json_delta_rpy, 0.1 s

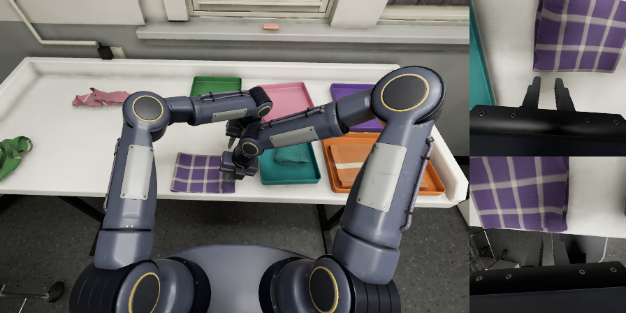R 399 17 86, 0 31 -95, 0 -95 -31, 15. L 533 2 89, 0 31 -95, 1 95 31, 22. Base. Head 0 56. Camera 45 0 748, 56 0 -83, 0 -100 0

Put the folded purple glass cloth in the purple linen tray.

{"left": {"position": {"x": 0.1, "y": 0.0, "z": 0.9}, "grip": 0.18}}
